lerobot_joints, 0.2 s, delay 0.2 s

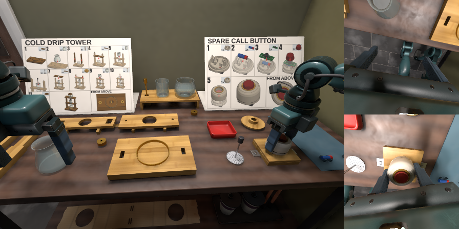R joints -50 121 49 105 -72 80 -163, 438 -324 41, 0 0 -100, 34 -94 0, 58. L joints 103 62 -73 125 -68 109 -112, 330 240 132, 0 0 -100, 0 -100 0, 110. Torso joints 157. Base. Camera 118 -4 364, 83 -4 -56, -4 -100 0
{"right_j1.pos": -49.7, "right_j2.pos": 120.5, "right_j3.pos": 48.9, "right_j4.pos": 105.0, "right_j5.pos": -72.4, "right_j6.pos": 80.3, "right_j7.pos": -163.1, "right_grip.pos": 52, "left_j1.pos": 103.4, "left_j2.pos": 62.0, "left_j3.pos": -73.4, "left_j4.pos": 125.1, "left_j5.pos": -67.6, "left_j6.pos": 109.0, "left_j7.pos": -112.2, "left_grip.pos": 100, "t1.pos": 157.2, "forward.pos": 0.0, "left.pos": 0.0, "turn_left.pos": 0.0}

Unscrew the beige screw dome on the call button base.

{"right_j1.pos": -49.8, "right_j2.pos": 120.5, "right_j3.pos": 48.8, "right_j4.pos": 105.0, "right_j5.pos": -72.5, "right_j6.pos": 80.2, "right_j7.pos": -163.1, "right_grip.pos": 65, "left_j1.pos": 103.4, "left_j2.pos": 62.0, "left_j3.pos": -73.4, "left_j4.pos": 125.1, "left_j5.pos": -67.6, "left_j6.pos": 108.9, "left_j7.pos": -112.2, "left_grip.pos": 100, "t1.pos": 157.2, "forward.pos": -0.1, "left.pos": 0.0, "turn_left.pos": 0.0}
